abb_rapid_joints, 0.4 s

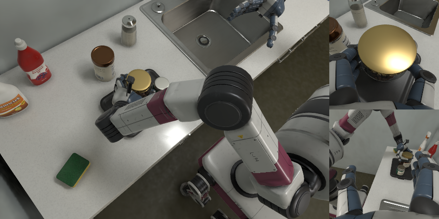R joints 141 48 50 106 21 -55 -15, 479 -53 309, -19 97 -18, 97 21 12, 126, tips 0 -75 145, 23 74 147, 0 74 147, -23 74 147. L joints 141 8 -31 99 82 -76 -51, 606 296 114, 42 -73 -54, -87 -50 0, 87, tips 0 55 145, 23 -47 147, 0 -50 147, -23 -49 147. Torso joints 182. Camera 317 571 863, 20 -36 -91, -65 -74 15
T_ROB_R: MoveAbsJ [140.6,47.9,49.6,105.5,21.0,-54.9,-15.3], vmax, fine, tool0;
T_ROB_R: g_MoveTo 126.1;
T_ROB_R: Set_thumb [0.0,-75.3,145.1];
T_ROB_R: Set_index [23.0,73.6,146.7];
T_ROB_R: Set_middle [0.0,73.6,146.7];
T_ROB_R: Set_ring [-23.0,73.6,146.7];
T_ROB_L: MoveAbsJ [141.5,8.0,-31.2,98.6,82.2,-76.2,-51.3], vmax, fine, tool0;
T_ROB_L: g_MoveTo 87.0;
T_ROB_L: Set_thumb [0.0,54.9,144.7];
T_ROB_L: Set_index [23.0,-47.1,146.9];
T_ROB_L: Set_middle [0.0,-49.9,146.6];
T_ROB_L: Set_ring [-23.0,-48.6,146.9];
Set_torso [182.2];

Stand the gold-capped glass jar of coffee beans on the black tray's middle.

T_ROB_R: MoveAbsJ [140.7,47.9,49.6,105.6,21.0,-54.9,-15.3], vmax, fine, tool0;
T_ROB_L: MoveAbsJ [141.3,6.4,-31.1,100.4,83.5,-75.8,-52.3], vmax, fine, tool0;
T_ROB_L: g_MoveTo 72.1;
T_ROB_L: Set_thumb [0.0,42.4,145.2];
T_ROB_L: Set_index [23.0,-40.6,146.4];
T_ROB_L: Set_middle [0.0,-40.9,146.1];
T_ROB_L: Set_ring [-23.0,-40.6,146.4];
